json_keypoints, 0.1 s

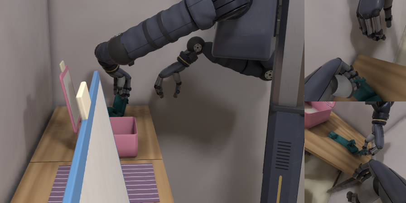R 349 -179 84, 0 -1 -100, 94 35 -1, 38, tips 15 20 124, 21 73 125, 4 73 125, -12 74 121, -28 76 109. L 521 -119 68, 0 1 -100, 13 99 1, 0, tips 17 -43 122, 22 -57 126, 4 -54 124, -12 -50 122, -27 -52 109. Base. Camera -138 1306 510, 34 -90 -28, -94 -35 1
{"right": {"points": [349.0, -178.1, 203.7, 321.5, -189.2, 83.9, 375.8, -168.8, 83.6], "thumb": [14.9, 20.3, 124.4], "index": [20.8, 73.4, 125.1], "middle": [3.9, 73.0, 125.3], "ring": [-12.3, 73.7, 121.5], "little": [-27.8, 75.8, 108.9]}, "left": {"points": [520.6, -120.0, 188.0, 522.0, -109.5, 68.0, 519.3, -129.3, 67.9], "thumb": [16.6, -43.4, 122.4], "index": [22.3, -57.2, 125.5], "middle": [3.8, -54.0, 124.2], "ring": [-12.4, -49.8, 121.8], "little": [-27.3, -52.0, 109.5]}, "base": [0.0, 0.0, 0.000]}

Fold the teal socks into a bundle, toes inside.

{"right": {"points": [348.9, -178.1, 203.7, 321.4, -189.3, 83.9, 375.8, -168.8, 83.6], "middle": [3.8, 73.6, 125.2], "ring": [-12.3, 73.7, 121.4], "little": [-27.7, 75.9, 108.9]}, "left": {"points": [523.6, -108.4, 191.0, 524.6, -97.8, 71.0, 522.8, -117.7, 70.9], "thumb": [17.8, -62.3, 113.4], "index": [20.4, -42.3, 119.4], "middle": [4.3, -48.7, 121.6], "little": [-27.2, -52.5, 109.5]}, "base": [0.1, 0.0, 0.000]}
